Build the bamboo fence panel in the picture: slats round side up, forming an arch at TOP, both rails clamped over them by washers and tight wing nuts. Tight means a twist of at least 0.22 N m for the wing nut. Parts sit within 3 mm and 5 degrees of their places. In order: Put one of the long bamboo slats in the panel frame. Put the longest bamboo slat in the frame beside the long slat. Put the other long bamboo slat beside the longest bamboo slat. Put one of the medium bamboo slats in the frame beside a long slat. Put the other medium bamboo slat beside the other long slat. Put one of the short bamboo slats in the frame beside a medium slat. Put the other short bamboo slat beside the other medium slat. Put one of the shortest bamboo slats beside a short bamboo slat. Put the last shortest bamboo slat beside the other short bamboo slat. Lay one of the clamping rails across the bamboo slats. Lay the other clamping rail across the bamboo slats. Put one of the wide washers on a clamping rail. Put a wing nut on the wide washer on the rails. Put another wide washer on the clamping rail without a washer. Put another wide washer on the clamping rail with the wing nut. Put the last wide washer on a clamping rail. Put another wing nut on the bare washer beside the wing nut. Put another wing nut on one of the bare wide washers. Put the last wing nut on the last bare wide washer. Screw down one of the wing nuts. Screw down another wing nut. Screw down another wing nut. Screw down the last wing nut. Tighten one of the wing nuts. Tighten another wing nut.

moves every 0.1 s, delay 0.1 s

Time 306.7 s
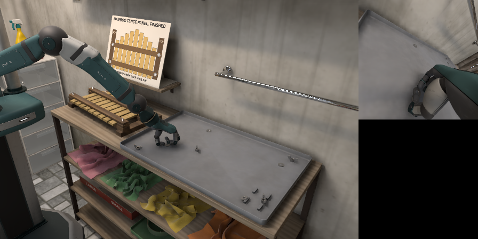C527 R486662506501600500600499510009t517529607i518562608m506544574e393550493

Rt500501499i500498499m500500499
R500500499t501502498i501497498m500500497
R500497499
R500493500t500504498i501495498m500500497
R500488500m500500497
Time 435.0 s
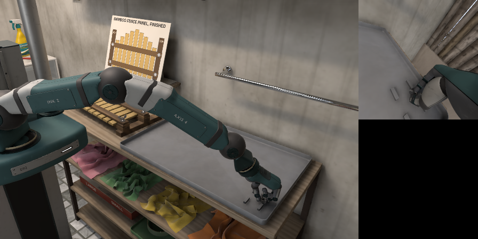C527 R567657423504599513596500473003t515533624i516558626m507544571e458565427

R499499500m500500497
R500496500
R500492500m500500497
R500487500
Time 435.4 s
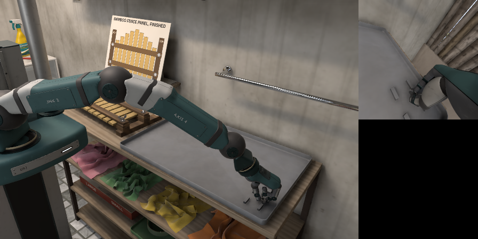C527 R566657423503599513596500473003t515533624i516558626m507544568e458564427

R500484499m500500497
R500482499
R500481500
R500487500m500501498
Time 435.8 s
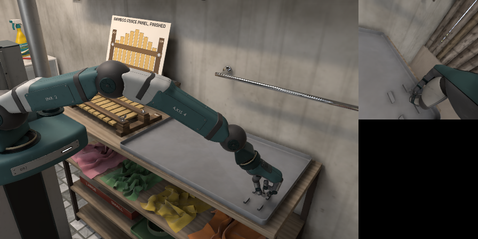C527 R566650423503599513596500473003t515533624i516558626m507544565e457561427

hold
hold
hold
R499499501
B496500500
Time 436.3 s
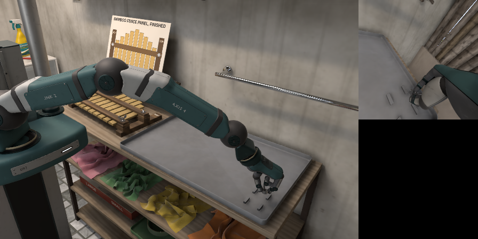C527 R566648423503599513596500473004t515533624i516558626m507545563e456559427

B488500500
B478500500
B468500501
B459500502
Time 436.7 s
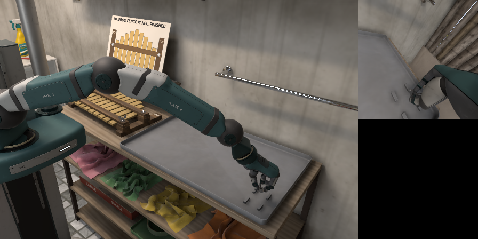C527 R563648426503599513596501473004t515533624i516558626m507545563e452558430

B451500502
B444500502
B438500502
B434500502
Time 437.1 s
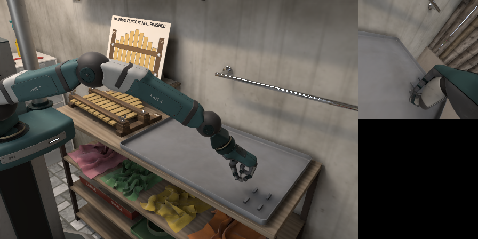C527 R548647439503599513596500474004t515533624i516558626m507545563e438558443

B430500502
R500500500 B428500503
B426500503
B427500503
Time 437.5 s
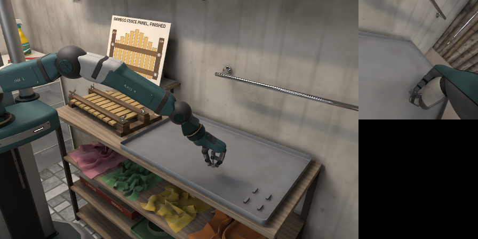C527 R527647459503599513597500474004t515533624i516558626m507545563e416559462

B428500502
B431500503
B435500502
B441500502
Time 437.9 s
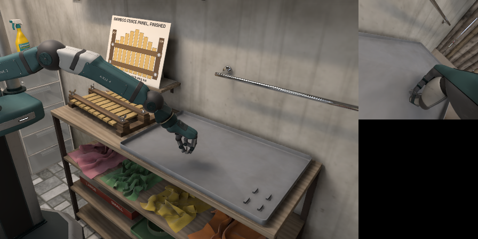C527 R507647477503599513597500475004t515533624i516558626m507545563e393559482

B447500502
B454500502
B463500501
B472500501
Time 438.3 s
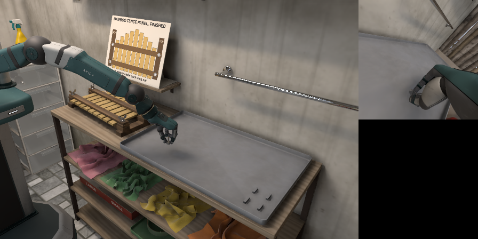C527 R488647493503599513597500475004t515533624i516558626m507545563e376559496

B481500501
B490500500
hold
hold
